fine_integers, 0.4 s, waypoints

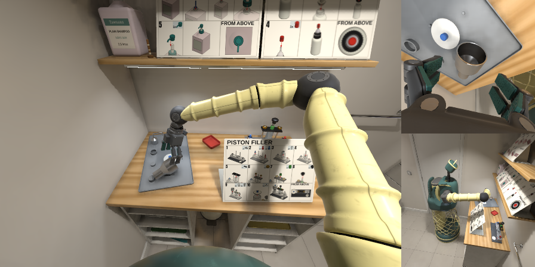R 615 175 125, -20 28 -94, -82 -57 0, 106. Base. Camera 137 2 641, 79 2 -61, 3 -100 0
61487,17527,12546,-26074,13622,4639,10571,0,0,0

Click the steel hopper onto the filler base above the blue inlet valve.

61784,17514,6997,-25947,13803,4622,10573,0,2,1
